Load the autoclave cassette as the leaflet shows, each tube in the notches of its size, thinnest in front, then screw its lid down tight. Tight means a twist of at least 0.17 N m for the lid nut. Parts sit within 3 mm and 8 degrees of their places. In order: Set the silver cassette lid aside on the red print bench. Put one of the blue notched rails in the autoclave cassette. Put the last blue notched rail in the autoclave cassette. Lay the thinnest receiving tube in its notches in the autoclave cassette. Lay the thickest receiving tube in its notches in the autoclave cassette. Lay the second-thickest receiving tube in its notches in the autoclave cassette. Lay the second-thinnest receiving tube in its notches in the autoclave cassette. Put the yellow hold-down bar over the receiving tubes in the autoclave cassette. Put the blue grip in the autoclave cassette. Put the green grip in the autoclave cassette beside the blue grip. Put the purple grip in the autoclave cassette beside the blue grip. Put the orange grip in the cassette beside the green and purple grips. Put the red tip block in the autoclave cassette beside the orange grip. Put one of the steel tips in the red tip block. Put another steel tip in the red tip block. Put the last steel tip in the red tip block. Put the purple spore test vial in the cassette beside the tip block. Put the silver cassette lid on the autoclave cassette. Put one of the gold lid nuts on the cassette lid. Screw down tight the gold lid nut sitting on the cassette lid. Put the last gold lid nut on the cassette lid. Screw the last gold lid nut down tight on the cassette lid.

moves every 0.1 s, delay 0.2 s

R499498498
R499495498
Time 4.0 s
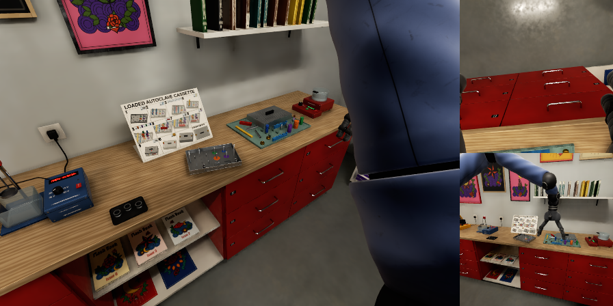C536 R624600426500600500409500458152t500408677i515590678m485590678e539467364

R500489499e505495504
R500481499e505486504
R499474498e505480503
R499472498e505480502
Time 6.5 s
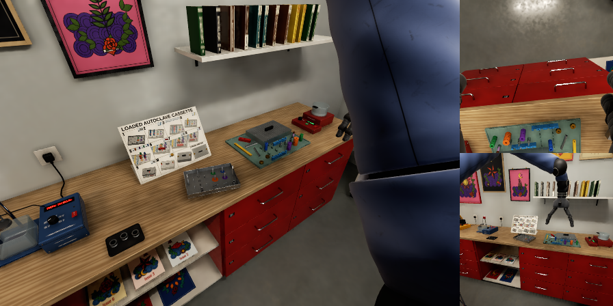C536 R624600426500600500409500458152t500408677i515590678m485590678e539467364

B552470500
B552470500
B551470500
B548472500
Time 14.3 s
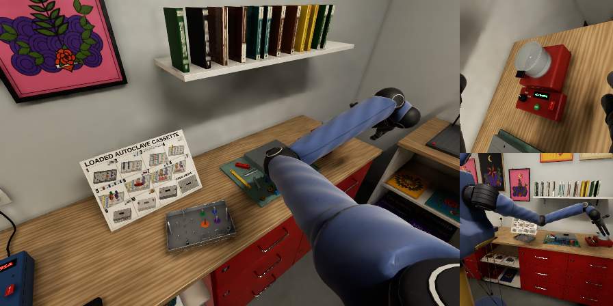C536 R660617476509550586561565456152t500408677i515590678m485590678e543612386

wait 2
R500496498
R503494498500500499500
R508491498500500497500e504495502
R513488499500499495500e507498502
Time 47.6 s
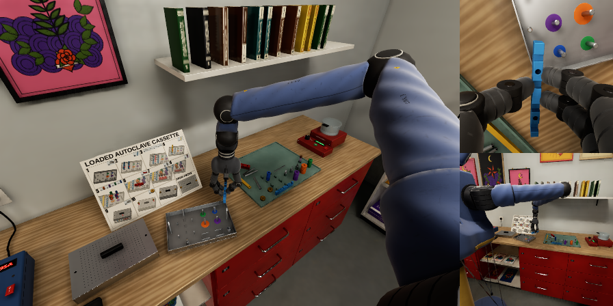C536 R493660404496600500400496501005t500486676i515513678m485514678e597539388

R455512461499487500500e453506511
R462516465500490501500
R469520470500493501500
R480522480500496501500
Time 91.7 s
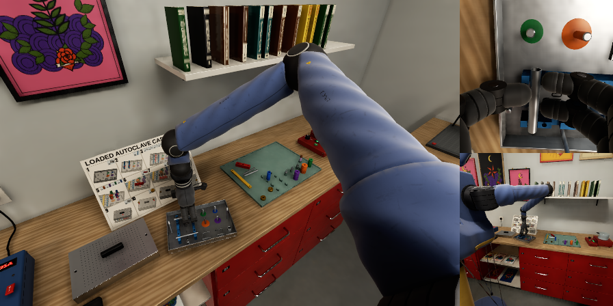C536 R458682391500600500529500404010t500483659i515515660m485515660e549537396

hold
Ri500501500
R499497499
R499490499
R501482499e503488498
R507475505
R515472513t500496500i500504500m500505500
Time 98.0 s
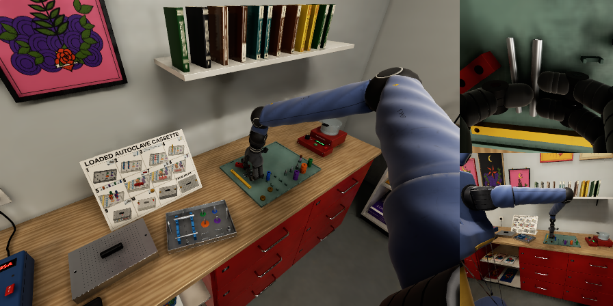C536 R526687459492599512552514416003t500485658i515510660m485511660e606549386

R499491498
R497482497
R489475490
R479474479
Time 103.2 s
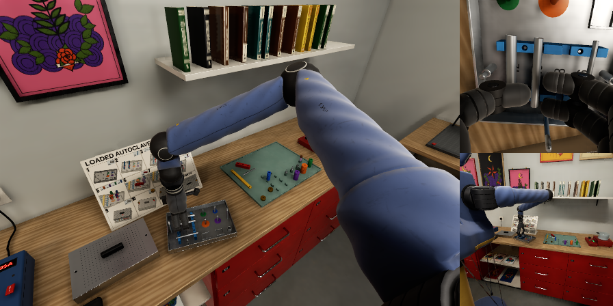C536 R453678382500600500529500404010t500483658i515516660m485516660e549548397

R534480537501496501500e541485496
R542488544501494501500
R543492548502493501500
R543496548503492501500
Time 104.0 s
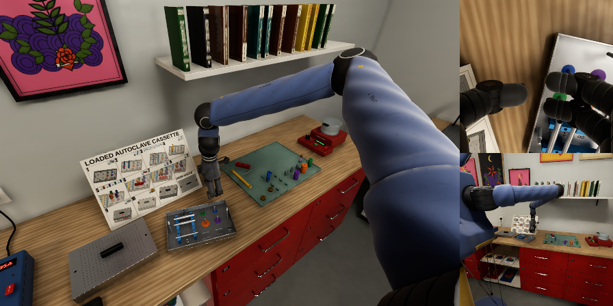C536 R482668415496600504544505410016t500480658i515518660m485518660e581540393

R543499548504492501500e530502491
R542499548504492501500e524501492
R540498547504492501500e523502492
R538497544503493501500e519501493
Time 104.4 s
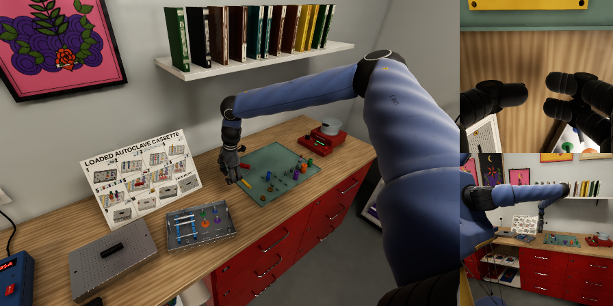C536 R500668436494600507554509416016t500480658i515518660m485518660e595540389

R533497538503495501500
R527499532503497500500
R523502526502498500500
R516503519
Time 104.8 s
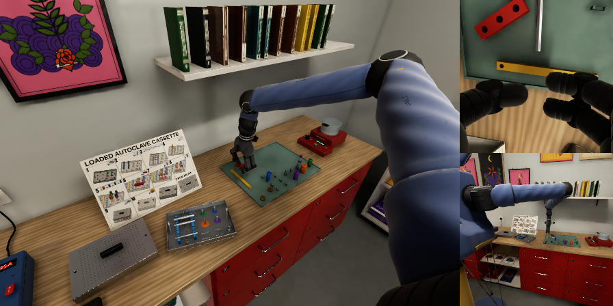C536 R515668454491599510561513422016t500480658i515518660m485518660e603540386

R509505510
R503505504
hold
hold
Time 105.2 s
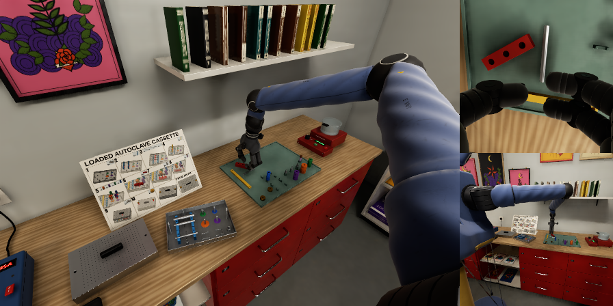C536 R521671462491599510562514423016t500480658i515518660m485518660e604541386

hold
R500506498
R501516498
R501525497
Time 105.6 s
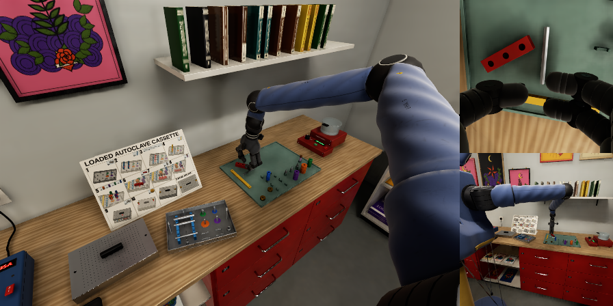C536 R521671462491599511562514423016t500480658i515518660m485518660e604542386

R501527498e491515505
R500524497
R499517498
R499511497
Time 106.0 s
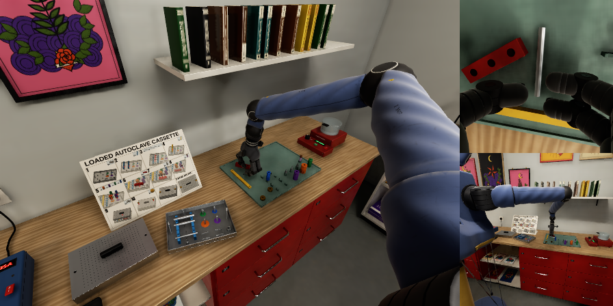C536 R522682462491599511562514423016t500480658i515518660m485519660e602546387

R500507498
hold
R500500499
hold
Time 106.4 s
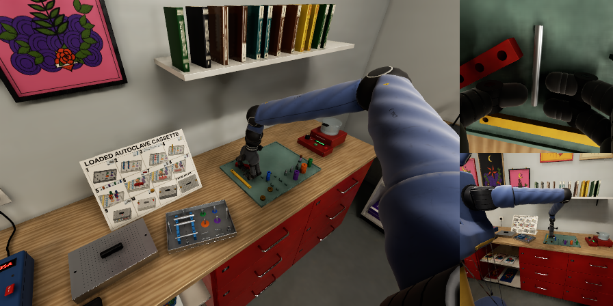C536 R521687461491599511562514423016t500480658i515518660m485518660e601549388

hold
Rt500506500i500496500m500496500
hold
Rt500505500i500496500m500496500
Rt500504500i500496501m500496501
Rt500503500i500496501m500496501
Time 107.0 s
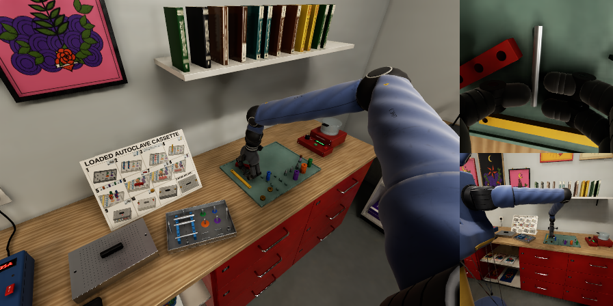C536 R522687461491599511562514423009t500484659i515516659m485516659e601550388

Rt500498500i500496500m500496500
Ri500495500m500495500
Rt500499500i500501500m500501500
Rt500503499i500500499m500500499
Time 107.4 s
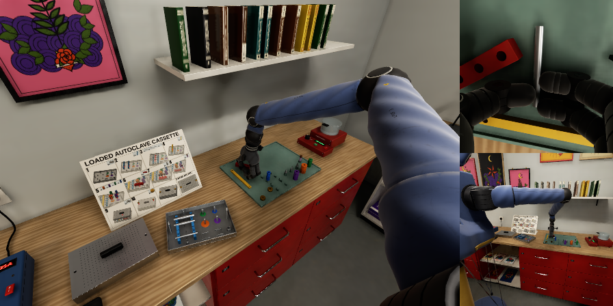C536 R521687461491599511562514423002t500487659i515511660m485512660e601550388

Rt500505498i500500499m500500499
hold
hold
R500497498i500498499m500498499
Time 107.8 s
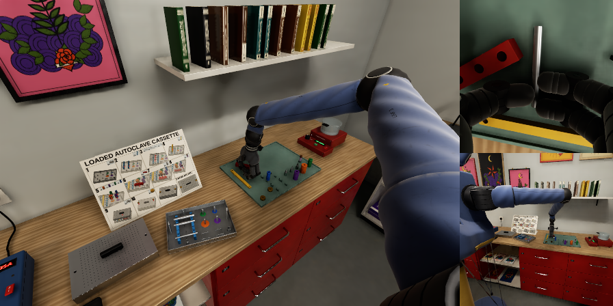C536 R521687461491599511562514423001t500487658i515510659m485511659e601550388

R499496498
R499493498t500503498i500497499m500497499
R499490498
R500489499
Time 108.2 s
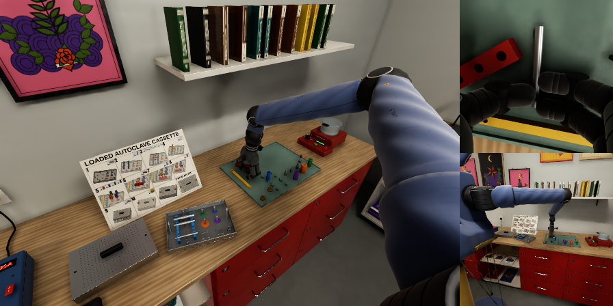C536 R521687461491599511562514423001t500487658i515511659m485511659e602549388

R500490499
R499492499
hold
hold
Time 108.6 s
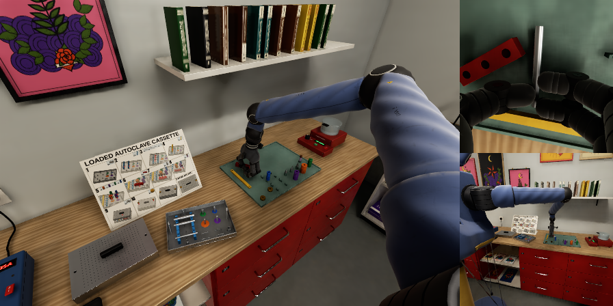C536 R522684461491599511562514423001t500487658i515510659m485510659e603548387

hold
R500491498
R499484497
R492479489500501500500
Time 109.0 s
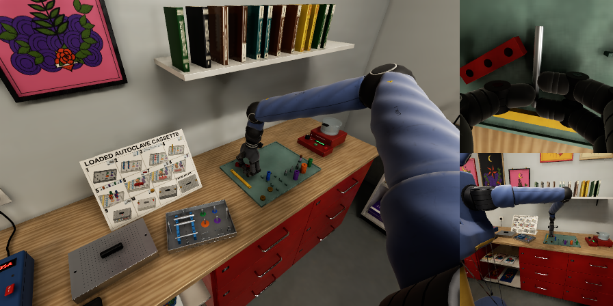C536 R521683461491599511562514423001t500487658i515510659m485510659e603548387

R483479478
R471484465499502499500e493492502
R464491456498504499500e486494505
R459496452497506499500
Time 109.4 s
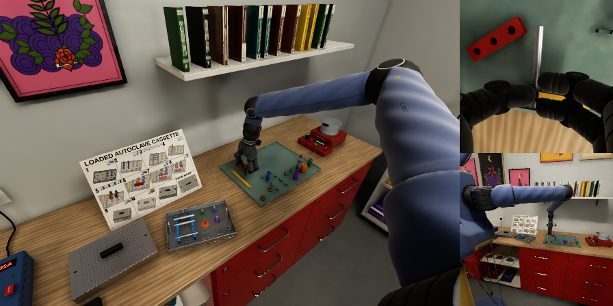C536 R517675455491599511561514422001t500487658i515510659m485510659e604544386

R458498451497507499500
R459500449497507499500
R461499450497507499500e473502509
R461498448497507499500e470500509
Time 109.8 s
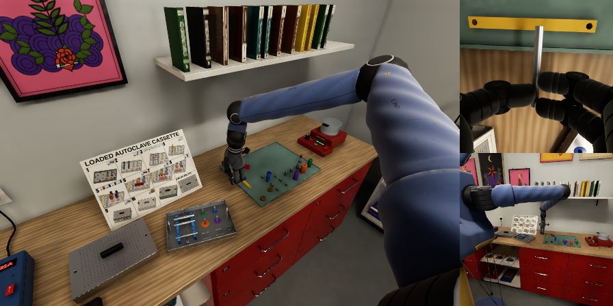C536 R500674436493599509554511417001t500487658i515510659m485510659e598543389

R460497449497507499500e468501509
R460498449497507499500
R460499451497507498500
R460500452497507498500
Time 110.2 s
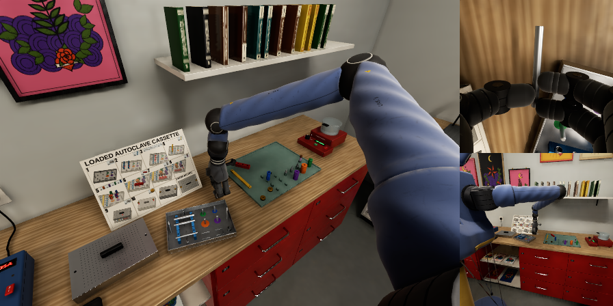C536 R484674415496600506545507411001t500487658i515510659m485510659e587542392

R459501450497507498500e457505508
R460502450497506499500t500504498i500496498m500497498e456505506
R462502453497506499500e459507505
R467503456498505499500e462509503
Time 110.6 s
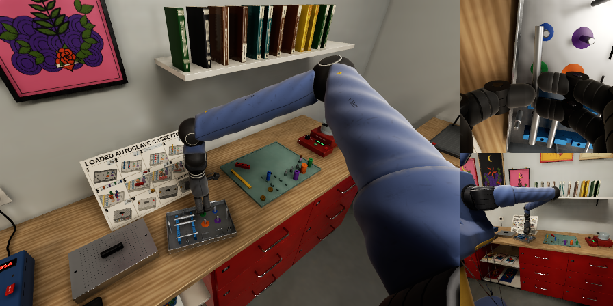C536 R468675394499600503536503407001t500487658i515510659m485510659e570545396

R472504462498503499500e466509502
R478507470499502500500e474511501
R483508479
R491510487
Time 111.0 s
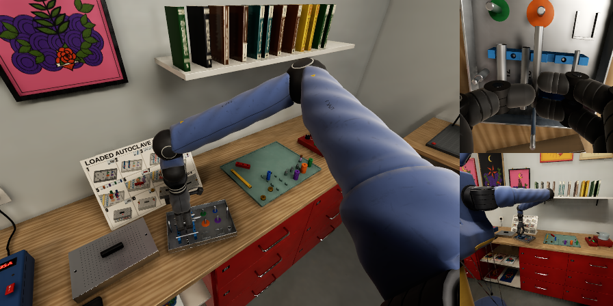C536 R455677378500600500530500405001t500487658i515510659m485510659e553547397

R496507494
R499504497
hold
hold
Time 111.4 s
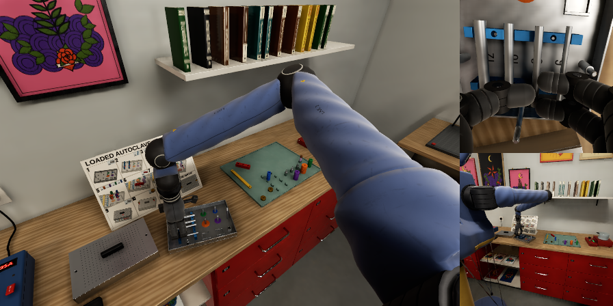C536 R452681373500600500529500404001t500487658i515510659m485510659e547550397

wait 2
R500499500500501499500
R501500500
R501501499
R500501499
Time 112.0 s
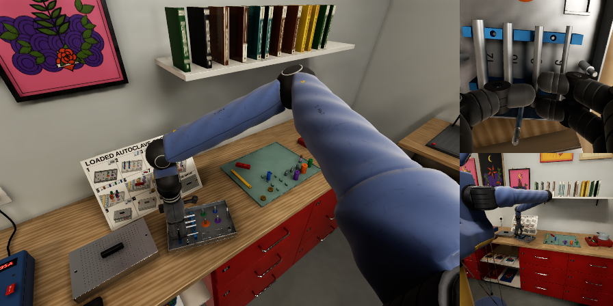C536 R452681373500600500529500404001t500487658i515510659m485510659e547551397

R500501499
R500501498
hold
hold
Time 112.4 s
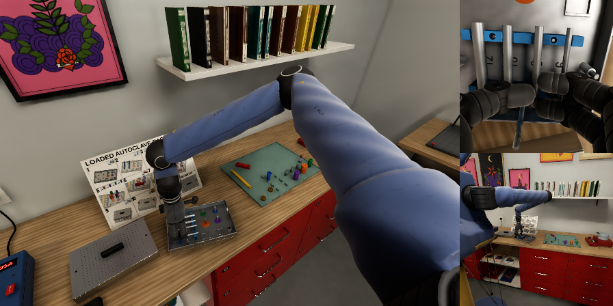C536 R452682373500600500529500404001t500487658i515510659m485510659e547551397

hold
Rt500502499i500498499m500498499
Rt500501500i500499500m500499500
Rt500498500i500502500m500502500
Rt500497500i500503500m500503500
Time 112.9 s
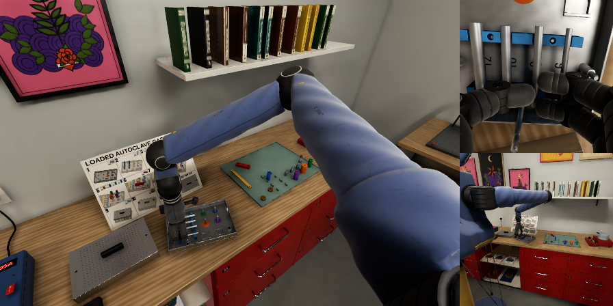C536 R452682373500600500529500404001t500487658i515510659m485510659e547551397

Rt500497500i500503500m500503500
Ri500503500m500503500
hold
hold
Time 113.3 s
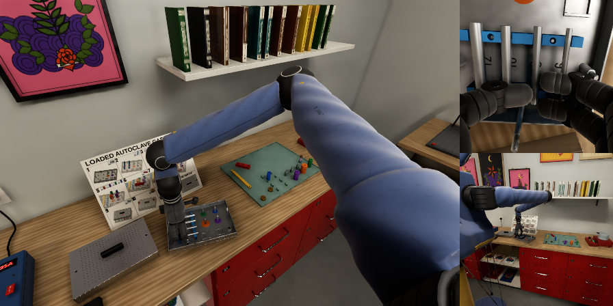C536 R452682373500600500529500404007t500484658i515513660m485513659e547551397

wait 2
R500494498m500500501
R500486498
R504478503
R510473511500501500500
R520474523500506500500t500493500i500507501m500507500e528482498
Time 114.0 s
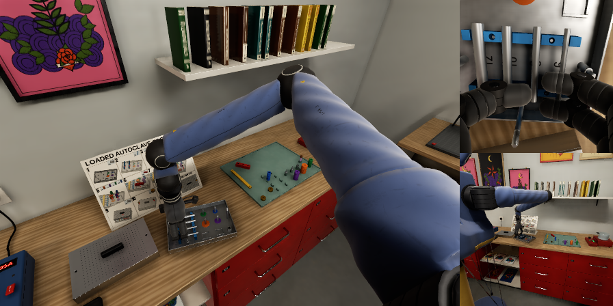C536 R453680373500600500529500404008t500484658i515514660m485515660e547550397

R529479535500513500500
R534487543500519500500i500506500
R537493548500524500500
R537496548500526500500
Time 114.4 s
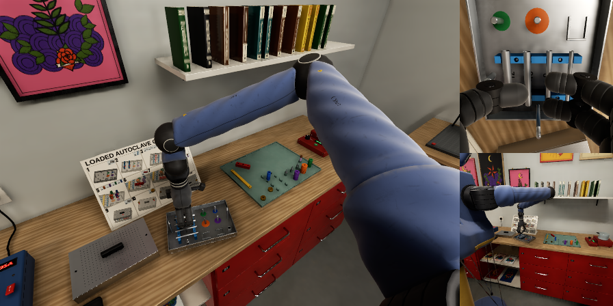C536 R460670383500600500520500402018t500479658i515519660m485519660e559543397

R537497547500527499500e536503495
R538497546500527499500e534500494
R539497546501527499500
R540498547501527499500
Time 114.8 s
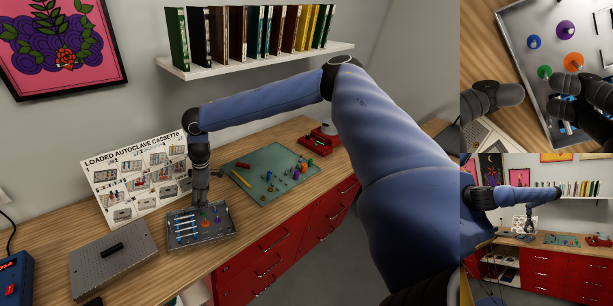C536 R476668403500600499484499401022t500477658i515522660m485521660e576544395

R538499548501527500500
R537499549501527500500e520506495
R536498548501526500500e515505496
R533497544501522500500e511505497
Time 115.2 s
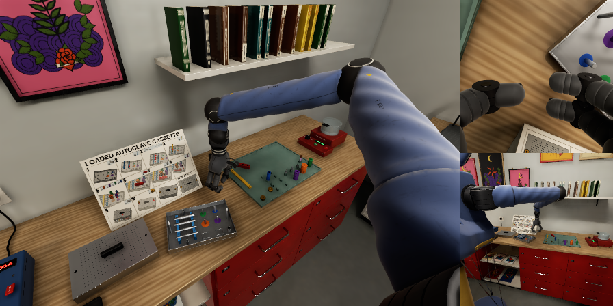C536 R492668423500600499447499415023t500477658i515522660m485522660e589546392

R529498537501517499500e508506498
R524500529501511499500e504505499
R519502523501506500500e501505500
R514504517
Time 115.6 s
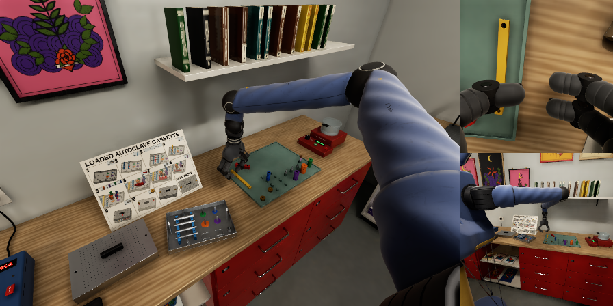C536 R506668442500600499422499437023t500477658i515522660m485522660e594547390

R508506509
R503506503501500499500
hold
hold
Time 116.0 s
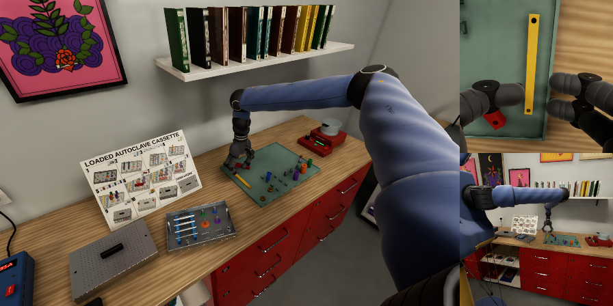C536 R512671450499600499419499441023t500477658i515522660m485522660e595549390

hold
R501506499
R502515499
R502523499500501500500
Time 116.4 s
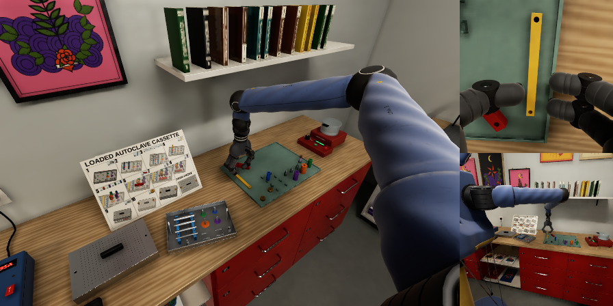C536 R513672450500600500419500441023t500477658i515522660m485522660e595549390

R502525499
R501522499
R500516499
R500511498
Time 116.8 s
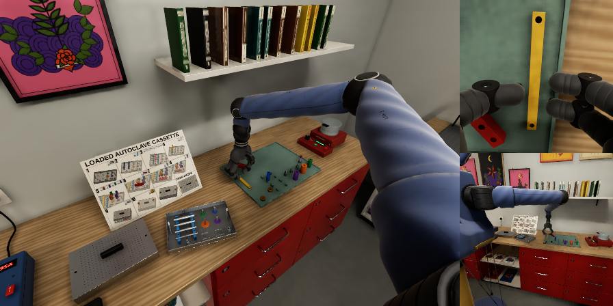C536 R513681451500600499419500442023t500477658i515522660m485522660e594554391

R500507498
R500503499
hold
hold
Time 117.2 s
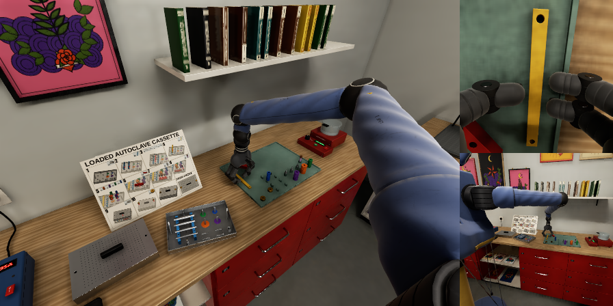C536 R514687451500600499419500442023t500477658i515522660m485522660e593558391

Rt500505500i500496500m500496500
Rt500506500i500495500m500495500
Ri500495500m500495500
Rt500503500i500495500m500495500
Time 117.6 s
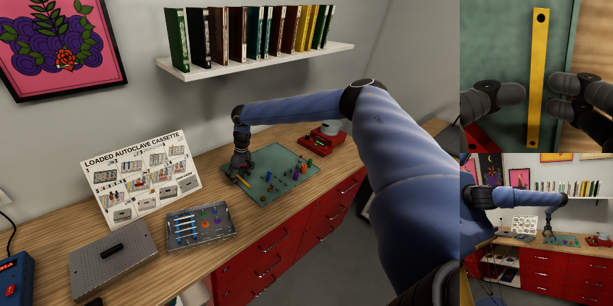C536 R514687451500600500419500442018t500479658i515520660m485520660e593558391

Rt500503500i500495500m500495500
Rt500503500i500495500m500495500
Rt500499500i500500499m500499500
Rt500502498i500498498m500498498
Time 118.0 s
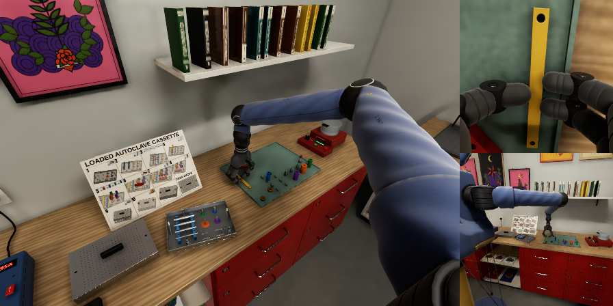C536 R514687451500600500419500442009t500483659i515514660m485514661e593558391

hold
Rt500503498m500497498
Ri500498500
R500497498
R500491498e500496501
R499483497e500492500
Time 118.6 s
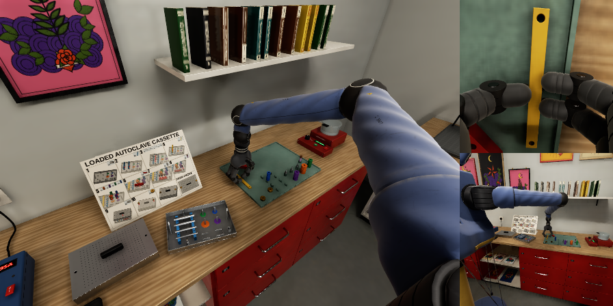C536 R514687451500600500419500442008t500483658i515514659m485514660e593558391

R492474491t500503499i500498499e499488500
R483470481500501500500i500497499m500497499
R472475466500503500500t500504499
R463482455500506500500t500505498i500496499m500496499
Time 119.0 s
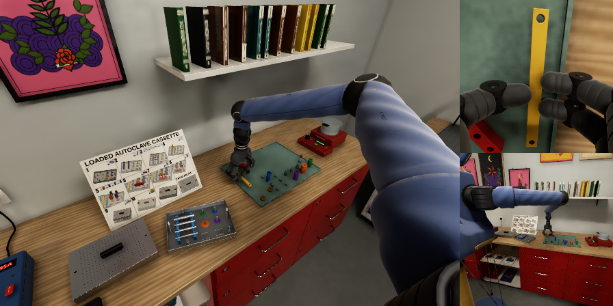C536 R513681449500600500419500442007t500484658i515513660m485513660e594554390

R458491449500507500500i500496498e486501504
R456495448499507500500t500506497i500495498m500495498e477493507
R458496447499507500500t500507496i500494497m500494497e472488507
R458494447499508500500e472491507
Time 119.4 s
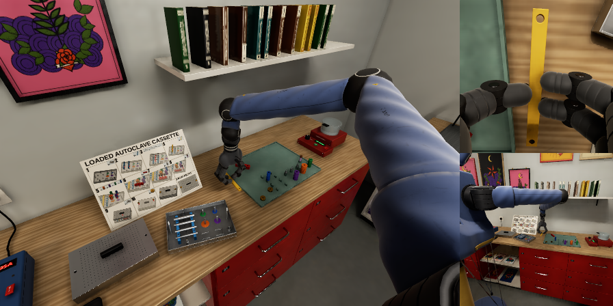C536 R499673433500600501415500448007t500484659i515513660m485513660e592550391

R459500444499508500500e471503507
R458499445499508500500e470506507
R460499447499508500500e467506506
R461499448499507500500
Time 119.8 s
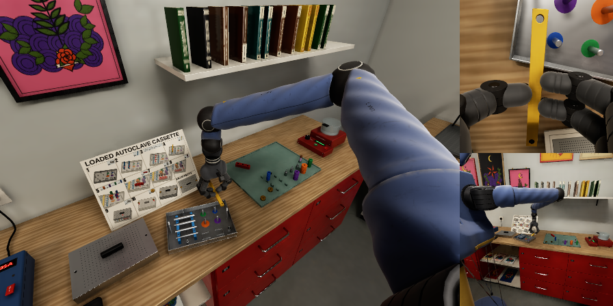C536 R482673411500600501409500458007t500484659i515513660m485513660e581548394

R463498454500506500500
R466500458500505500500
R472502466e471507503
R480503474499501500500e478497502
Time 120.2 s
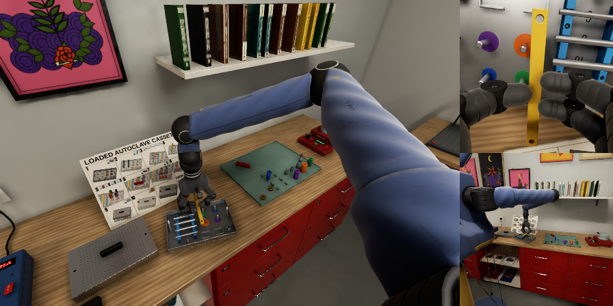C536 R466672390500600501405501468007t500484659i515513660m485513660e566548396

R487505483e483491501
R493506490e489493500
R497504495e496497500
hold
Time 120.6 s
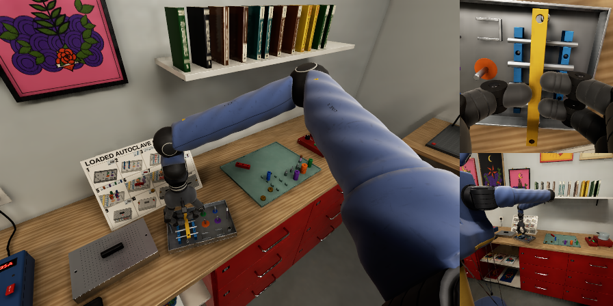C536 R457675379501600500404501470007t500484659i515513660m485513660e554549397

hold
hold
hold
R499499500
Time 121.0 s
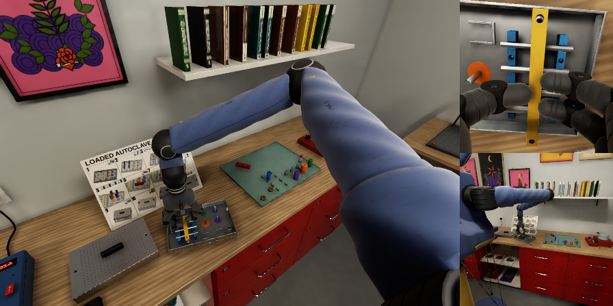C536 R456676378500600500405500470007t500484659i515513660m485513660e553547397

R499500501500501500500
R499500502
R499500502501501501500
R499501501
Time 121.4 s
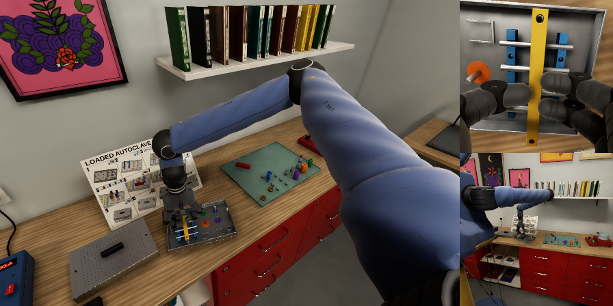C536 R456676379500600500404500471007t500484659i515513660m485513660e553547397

hold
R499502499
R499503499
R500499499
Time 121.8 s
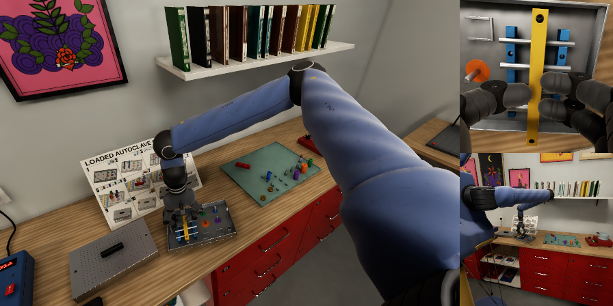C536 R456677380499600500404500472007t500484659i515513660m485513660e553548397

hold
R499499499t500508495i500493496m500494498
hold
hold
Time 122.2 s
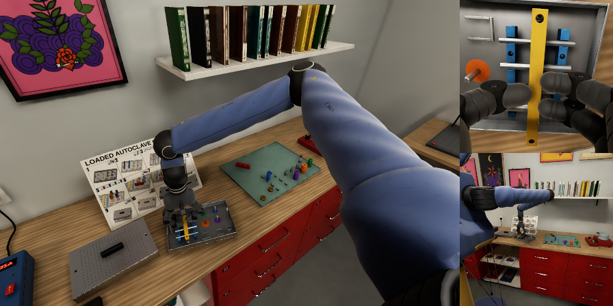C536 R456677380499600500404500472007t500484659i515513660m485513660e553548397

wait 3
R500499498
R500499498500499500500
R500499497
R501499497
R501500497499500500500
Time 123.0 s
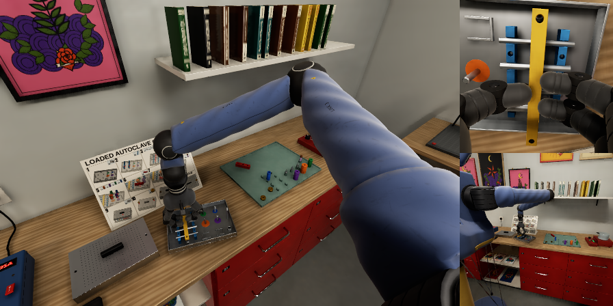C536 R456677380499600501404499471007t500484659i515513660m485513660e554548397

R500501498
R500502498
R500504499
R500506499500500500500
